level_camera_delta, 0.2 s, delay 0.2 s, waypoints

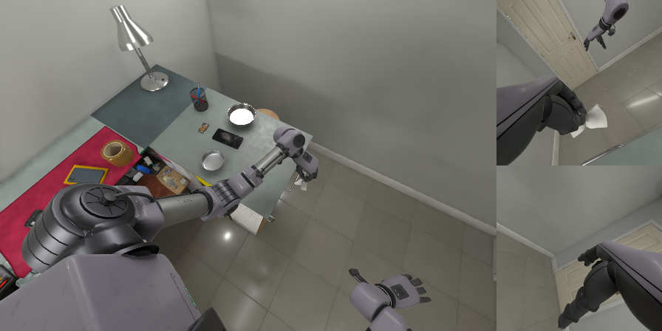R 520 750 -109, 51 83 -21, 82 -40 40, 96, tips 15 -12 123, 26 105 124, 5 106 125, -16 106 122, -40 102 103. L 244 717 293, 13 98 -16, -84 19 50, 0, tips 14 -44 122, 21 -55 125, 5 -53 124, -12 -43 56, -28 -40 51. Base. Camera 967, 0 90 44, 100 0 0

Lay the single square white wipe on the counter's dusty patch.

R500500500501500501500t500500500i500500500m500500500r500500500 L481540511497500502501t503486494i499510496m500505497r500501501l500500500 B500500500
